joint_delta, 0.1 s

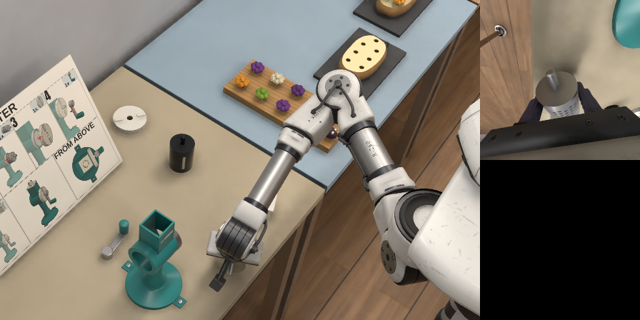R joints 42 98 -111 136 -107 93 -19, 579 34 51, 17 -39 -91, 92 39 0, 59. Torso joints 664. Base. Camera 182 907 1532, 28 -57 -77, -83 -55 11

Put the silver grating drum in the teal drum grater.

R512508508509506500494494
